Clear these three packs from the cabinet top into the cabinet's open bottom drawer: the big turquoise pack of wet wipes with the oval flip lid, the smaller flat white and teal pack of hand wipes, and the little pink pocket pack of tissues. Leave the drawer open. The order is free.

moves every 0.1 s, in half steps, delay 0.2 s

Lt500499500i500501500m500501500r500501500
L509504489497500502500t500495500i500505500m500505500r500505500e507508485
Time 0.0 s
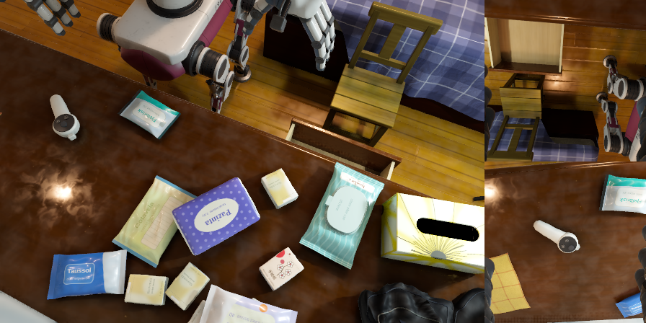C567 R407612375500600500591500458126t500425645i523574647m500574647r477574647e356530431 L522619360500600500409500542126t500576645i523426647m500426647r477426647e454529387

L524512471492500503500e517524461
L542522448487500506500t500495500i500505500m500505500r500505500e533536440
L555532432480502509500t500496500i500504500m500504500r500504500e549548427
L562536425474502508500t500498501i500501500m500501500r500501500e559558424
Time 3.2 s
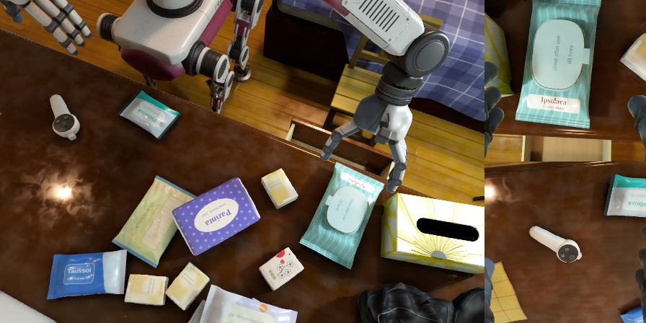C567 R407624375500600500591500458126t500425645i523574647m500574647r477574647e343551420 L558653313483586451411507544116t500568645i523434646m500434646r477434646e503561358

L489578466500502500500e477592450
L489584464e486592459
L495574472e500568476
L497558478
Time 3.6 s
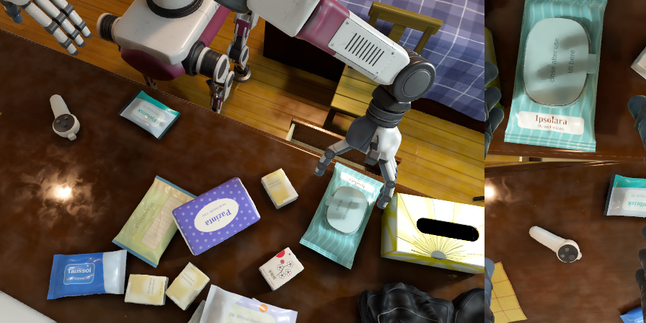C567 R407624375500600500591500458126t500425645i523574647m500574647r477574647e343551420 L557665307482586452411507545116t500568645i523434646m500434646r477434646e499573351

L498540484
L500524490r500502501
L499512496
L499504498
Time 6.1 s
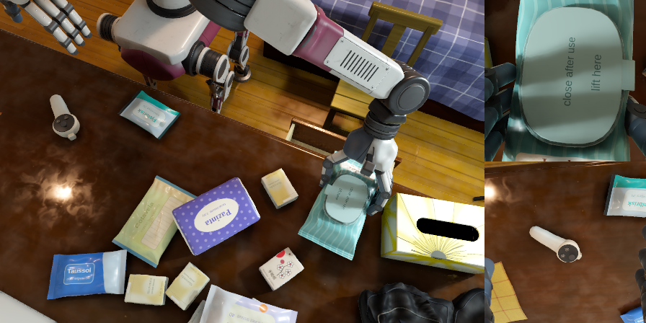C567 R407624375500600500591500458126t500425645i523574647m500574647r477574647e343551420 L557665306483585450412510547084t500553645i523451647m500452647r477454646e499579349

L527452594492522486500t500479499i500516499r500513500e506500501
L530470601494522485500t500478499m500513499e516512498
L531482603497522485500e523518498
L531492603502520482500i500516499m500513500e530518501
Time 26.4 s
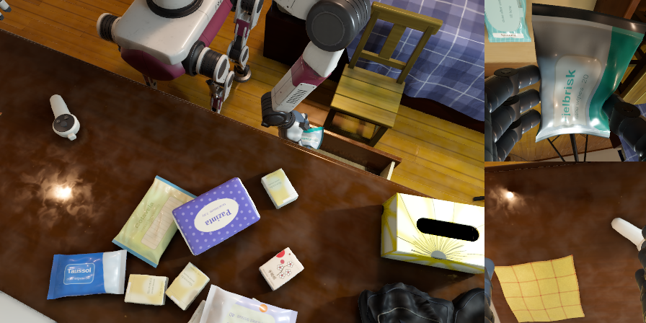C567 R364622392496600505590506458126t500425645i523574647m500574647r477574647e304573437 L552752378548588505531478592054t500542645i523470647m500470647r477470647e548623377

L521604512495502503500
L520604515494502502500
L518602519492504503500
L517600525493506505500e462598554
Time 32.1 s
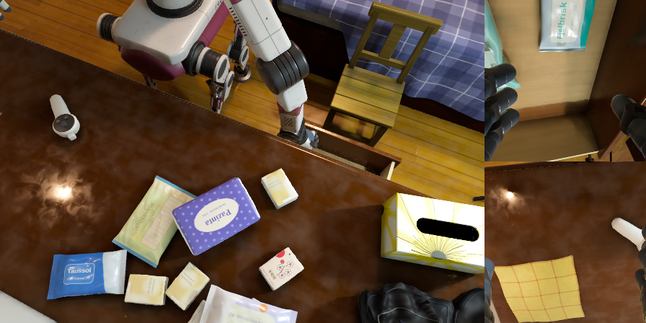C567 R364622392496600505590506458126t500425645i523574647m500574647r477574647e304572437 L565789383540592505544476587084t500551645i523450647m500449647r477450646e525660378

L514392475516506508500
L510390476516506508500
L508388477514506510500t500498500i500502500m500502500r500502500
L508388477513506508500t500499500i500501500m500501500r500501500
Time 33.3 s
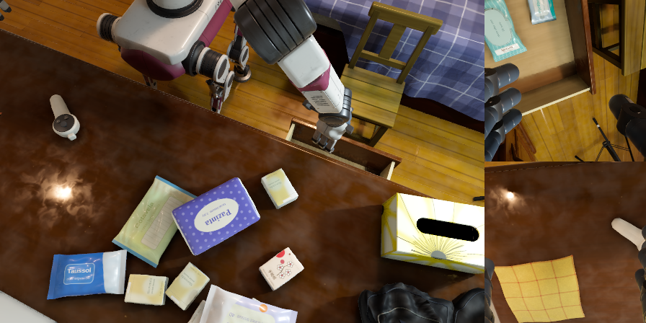C567 R364622392496600505590506458126t500425645i523574647m500574647r477574647e304572437 L569718368525594522563467570079t500549645i523452647m500452647r477452646e514598350

L490390472505508507500
L488392469503508508500
L486394463501508509500e448438510
L483396458499510508500e433458503
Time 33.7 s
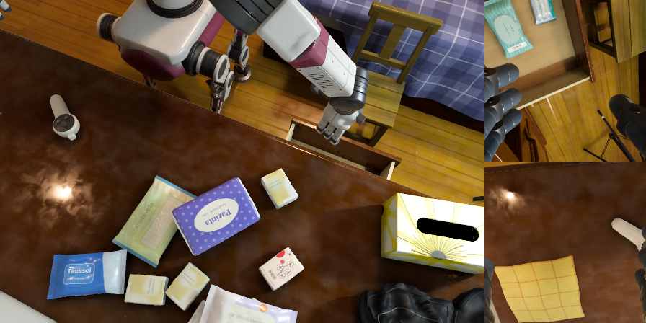C567 R364622392496600505590506458126t500425645i523574647m500574647r477574647e304572437 L567695363521595523569469566079t500549645i523452647m500452647r477452646e504581349

L478400452499510508500e426482496
L474406445497510510500e428494495
L470412436494512509500e432498497
L467420428492512510500e442504497
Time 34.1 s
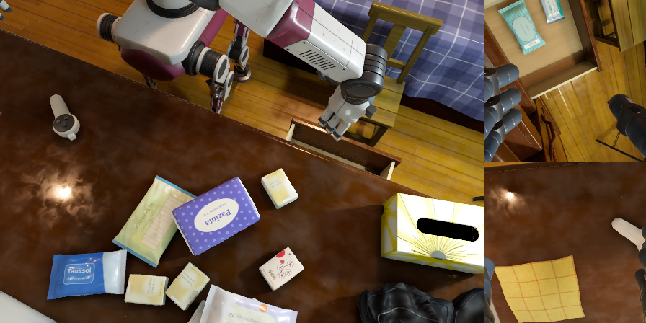C567 R364622392496600505590506458126t500425645i523574647m500574647r477574647e304573437 L563673353517597520575474561079t500549645i523452647m500452647r477452646e491572350

L461432420491512511500e454500501
L456442413488514511500e467490506
L451454410488514511500e475482510
L450464408490514510500e483488507
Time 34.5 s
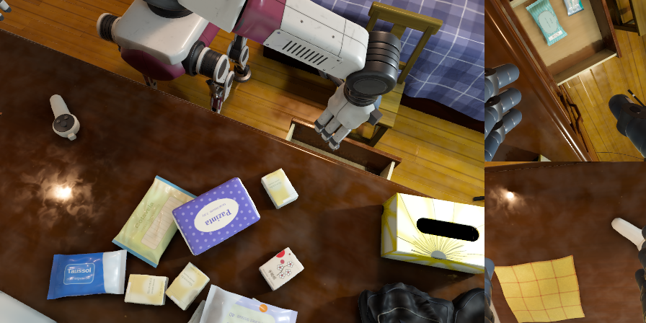C567 R364622392496600505590506458126t500425645i523574647m500574647r477574647e304572437 L556657338511599513582483555079t500549645i523452647m500452647r477452646e479571350

L448480405491516509500e491498501
L447490403490518507500e492504499
L448498405490518507500e497512495
L445506404492518506500e499520491
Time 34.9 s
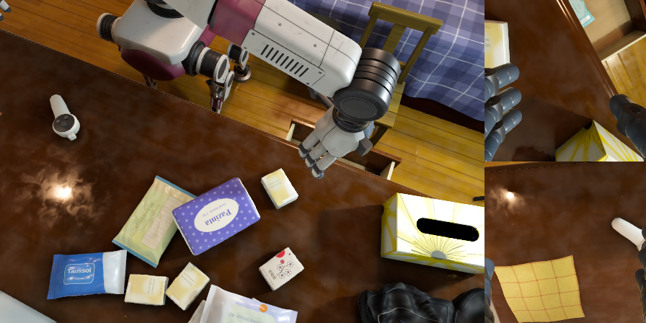C567 R364622392496600505590506458126t500425645i523574647m500574647r477574647e304572437 L545651317506600505588492546079t500549645i523452647m500452647r477452646e475569351

L445512404492518506500e506524488
L443514405492518506500e510530486
L443516405490518507500e511532488
L444514410489518505500e512534486
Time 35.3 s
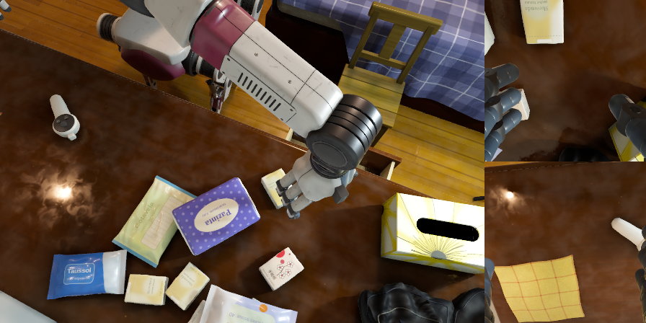C567 R364622392496600505590506458126t500425645i523574647m500574647r477574647e304572437 L533652296502600499594498534079t500549645i523452647m500452647r477452646e474574349

L452510424489514505500e513526491
L460506440491512504500e511524492
L473504455492510503500
L480502468492506503500
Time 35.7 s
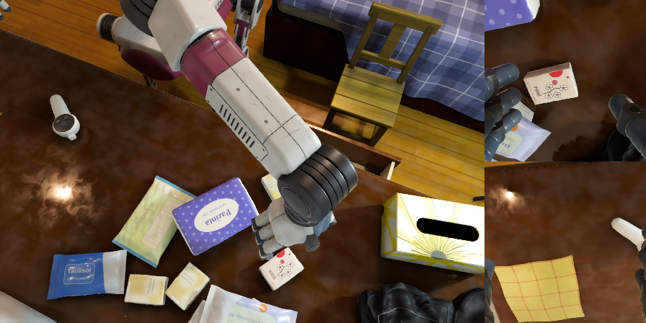C567 R364622392496600505590506458126t500425645i523574647m500574647r477574647e304572437 L522654279498600493597503523079t500549645i523452647m500452647r477452646e477581347

L491502484
L497500495
hold
L500500500
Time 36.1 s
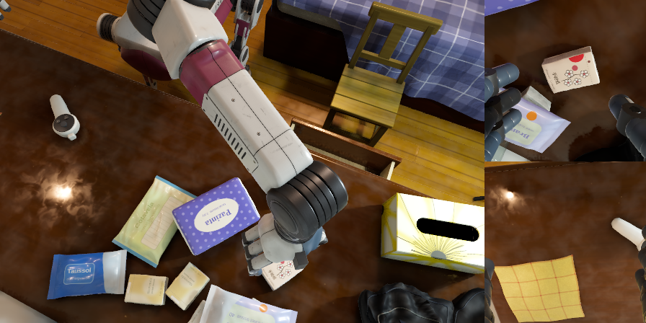C567 R364622392496600505590506458126t500425645i523574647m500574647r477574647e304572437 L518655273497599489598505519079t500549645i523452647m500452647r477452646e478584346

L502500499500502500500
L502502499500510497500
L502502499500518497500
L500504497500528497500
L502506496500534497500
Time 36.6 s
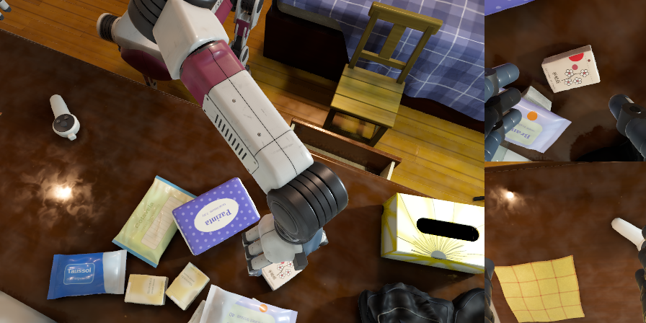C567 R364622392496600505590506458126t500425645i523574647m500574647r477574647e304572437 L518655273497599489599505516079t500549645i523452647m500452647r477452646e479584346

L504508495500536497500
L504510495500538497500
L502512496502538496500
L501514494502536496500
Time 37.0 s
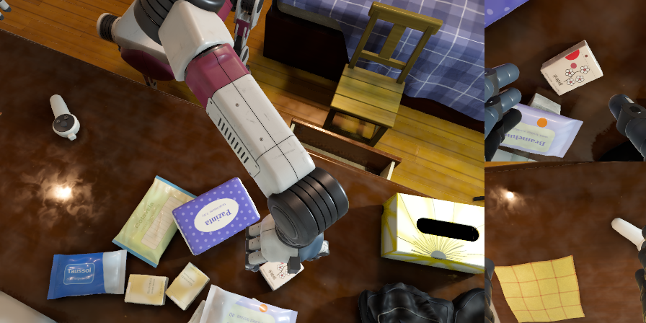C567 R364622392496600505590506458126t500425645i523574647m500574647r477574647e304572437 L519656272497599490600503493079t500549645i523452647m500452647r477452646e481585345

L503516493500536497500
L504518495500536497500
L504518495500536497500e509522496
L502520496500538497500
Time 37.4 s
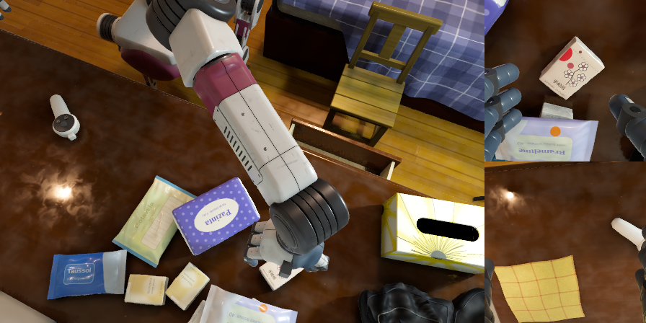C567 R364622392496600505590506458126t500425645i523574647m500574647r477574647e304572437 L519659271497600492594500465079t500549645i523452647m500452647r477452646e485588345

L502522496502538496500
L502522496500536497500
L502524496500536497500
L502526496500536497500
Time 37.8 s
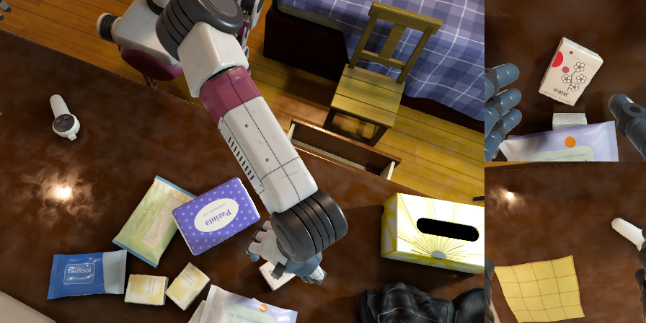C567 R364622392496600505590506458126t500425645i523574647m500574647r477574647e304573437 L520663270497600494580499441079t500549645i523452647m500452647r477452646e487592344

L500524497500532497500
L502524499500526497500e513510501
L500534500500516497500e514514500
L500546500e509524499
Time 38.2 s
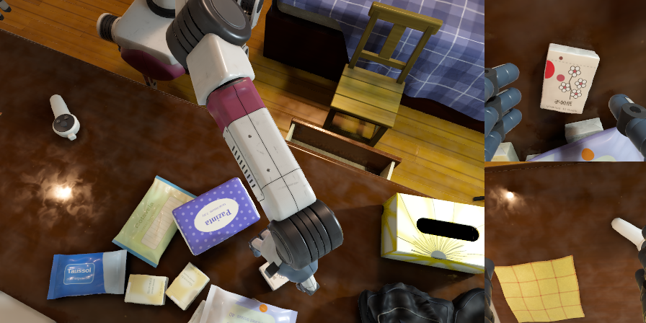C567 R364622392496600505590506458126t500425645i523574647m500574647r477574647e304573437 L520669269498600496562498422079t500549645i523452647m500452647r477452646e490597343

L500542500e503526498
L502528499
L500512500
hold
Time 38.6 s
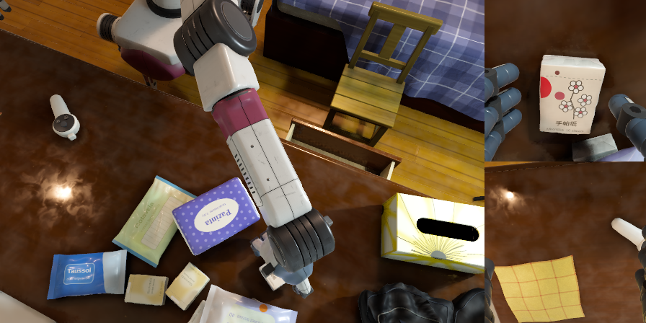C567 R364622392496600505590506458126t500425645i523574647m500574647r477574647e304572437 L520677269499600496556497417079t500549645i523452647m500452647r477452646e492601343

hold
hold
Lt500492500i500509500m500509500r500509500
Lt500488500i500512500m500512500r500512500
Li500512500m500512500r500512500
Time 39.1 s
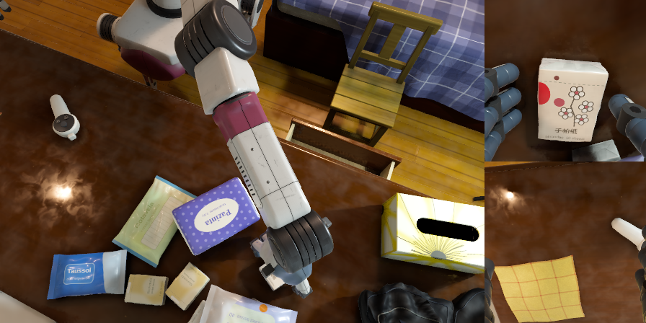C567 R364622392496600505590506458126t500425645i523574647m500574647r477574647e304572437 L520678269499600496557497418079t500549645i523452646m500452647r477452646e492602343

Lt500491500i500512500m500512500r500512500
Lt500491500i500505500m500505500r500505500
Lt500496500i500505500m500505500r500505500
Lt500495500i500504500m500503500r500504500
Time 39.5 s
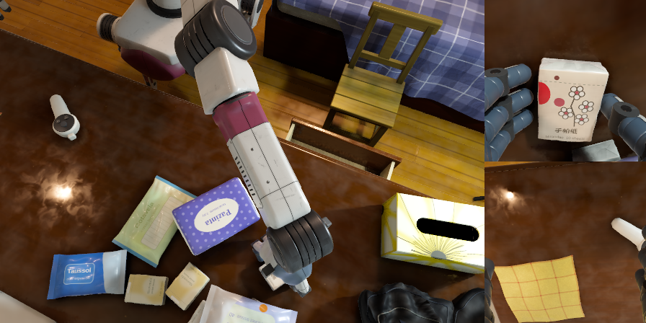C567 R364622392496600505590506458126t500425645i523574647m500574647r477574647e304572437 L520678269499600496557497418057t500539645i523463647m500465647r477464647e492602343

Lt500499500i500502500m500502500r500501500
Lt500495499i500503499m500503499r500503499
Lt500493498i500504499m500504499r500504499
Lt500493499
Lt500494499
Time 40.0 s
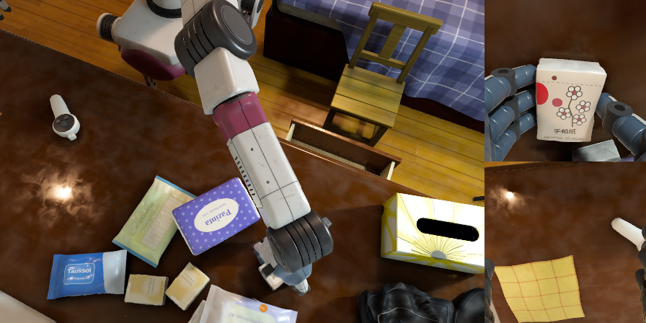C567 R364622392496600505590506458126t500425645i523574647m500574647r477574647e304572437 L520678269499600496557497418046t500533645i523469646m500470646r477469646e492602343

Lt500495500i500503500m500504500r500503500
hold
Lt500498500i500502500m500503500
L500498500
L501484502t500499500
L502466503
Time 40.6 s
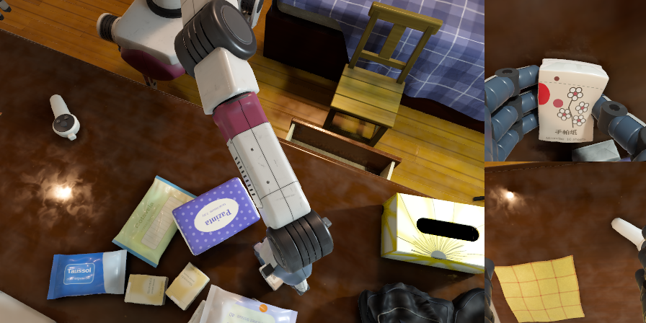C567 R364622392496600505590506458126t500425645i523574647m500574647r477574647e304572437 L520678269499600496557497418038t500529644i523472646m500473646r477472646e492602343

L508444511503496498500t500500501m500501500r500501500
L518430522505492494500
L529424538509486491500i500500501
L541426552511480488500
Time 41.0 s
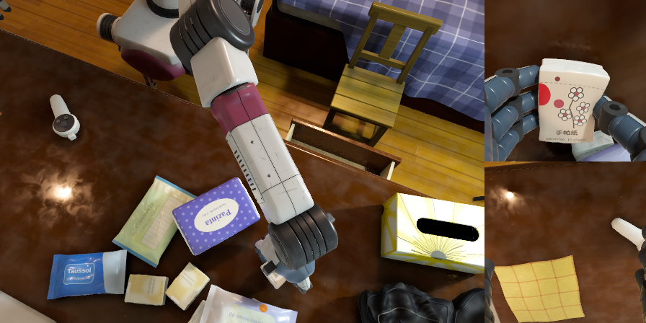C567 R364622392496600505590506458126t500425645i523574647m500574647r477574647e304572437 L521672270500600497558497418039t500530645i523472646m500473646r477472646e491596344

L549436563513474484500t500499499e472444512
L554448570513472484500e472458510
L556460573512472482500
L557470577512472482500
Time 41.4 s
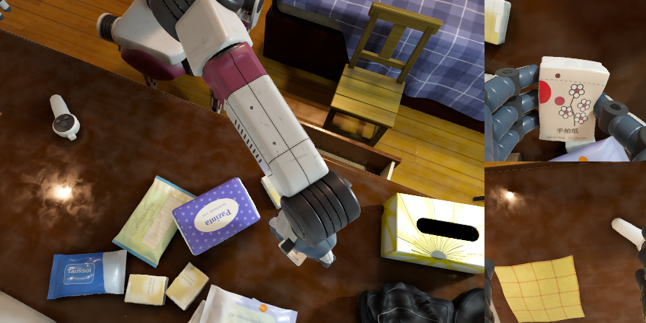C567 R364622392496600505590506458126t500425645i523574647m500574647r477574647e304572437 L529656281508600504568497427041t500531646i523471647m500473646r477472646e486582346

L559480581511472480500
L560488582509472481500e478490503
L560496585507470483500
L558504586507470483500
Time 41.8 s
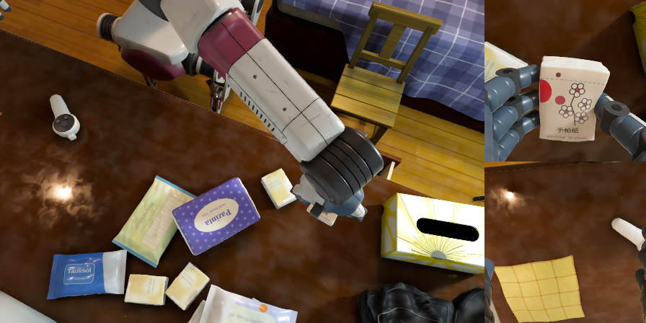C567 R364622392496600505590506458126t500425645i523574647m500574647r477574647e304572437 L542649297518597514581493442041t500531645i523471647m500473646r477472646e481575349

L557516587503472483500
L555526589501472484500e492506499
L549536588499472488500e503514493
L547548584498472490500e510516493
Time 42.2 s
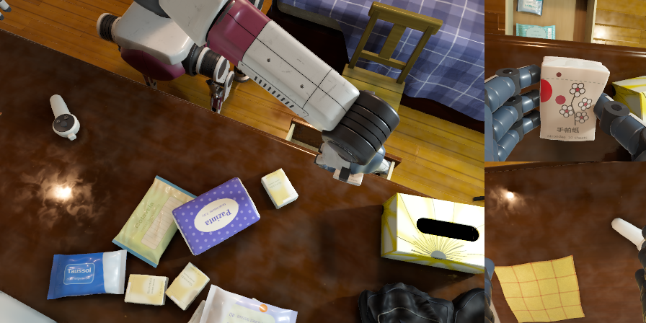C567 R364622392496600505590506458126t500425645i523574647m500574647r477574647e304572437 L554650316526594522590484460041t500531645i523471647m500473646r477472646e478573349

L542558581496472491500e514520492
L537566577493474490500
L532576573491474491500
L524582566493474493500
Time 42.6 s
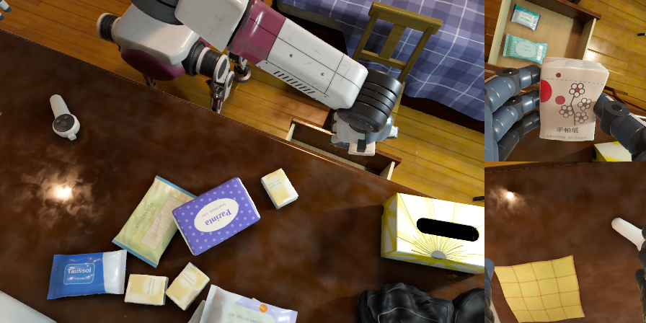C567 R364622392496600505590506458126t500425645i523574647m500574647r477574647e304572437 L564660334528593525595477480041t500531645i523471647m500473646r477472646e480576348

L519588558491476494500e532536490
L515594553490476492500e535542490
L510598549490476492500e539542492
L505598543488476494500e541540496
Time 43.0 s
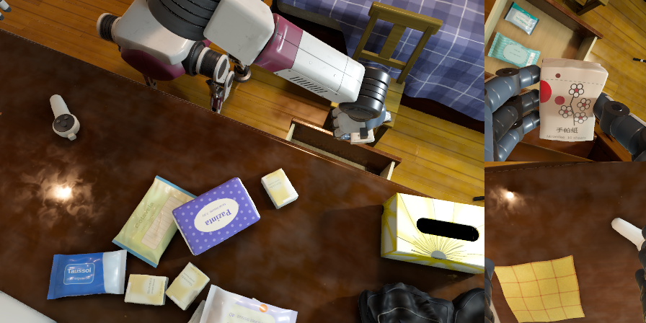C567 R364622392496600505590506458126t500425645i523574647m500574647r477574647e304572437 L570677349528593525596471500041t500531645i523471647m500473646r477472646e487582346

L502600538487478492500e545542498
L500602534487478492500e550544502
L499604533487478492500e562538508
L496604529487478492500e580530517
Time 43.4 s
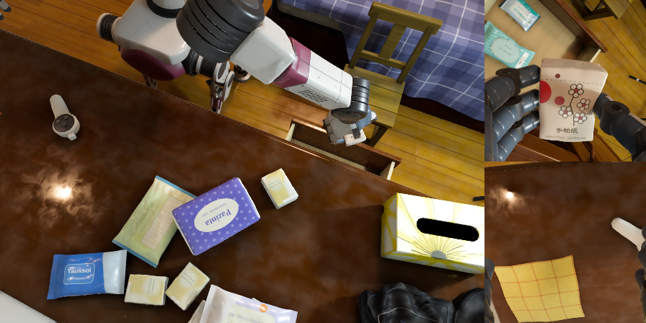C567 R364622392496600505590506458126t500425645i523574647m500574647r477574647e304572437 L572699358529593522592466520041t500531645i523471647m500473646r477472646e495592345

L492604527485478493500e592530526
L490604524485480493500e595540534
L490606524484480492500e595550541
L489606522483480490500e592562548
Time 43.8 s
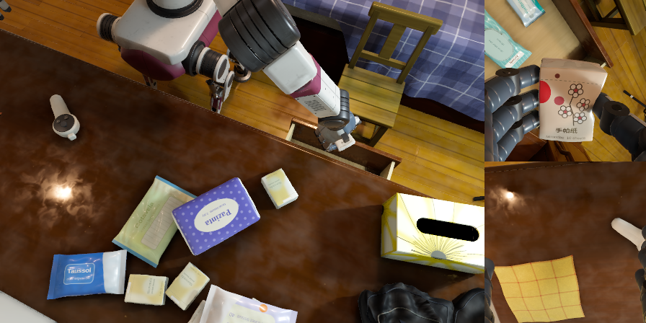C567 R364622392496600505590506458126t500425645i523574647m500574647r477574647e304573437 L571722365532593519585463538041t500531645i523471647m500473646r477472646e511600348

L487606519483480490500e585570555
L487602519483480490500e569580557
L488600521482480488500e547590553
L485602520480480489500
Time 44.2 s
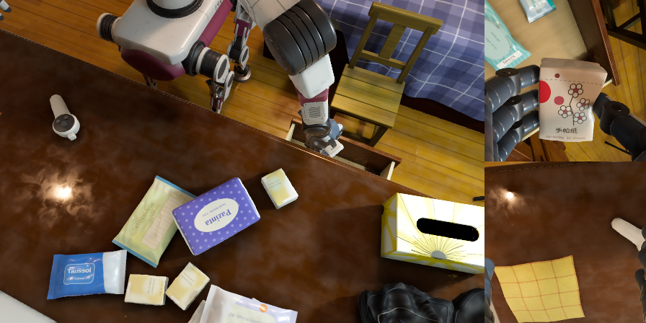C567 R364622392496600505590506458126t500425645i523574647m500574647r477574647e304572437 L568745370536592514575462555041t500531645i523471647m500473646r477472646e528615357

L483604521479480491500
L480604524478480493500
L479604529477482494500
L480604534475484496500
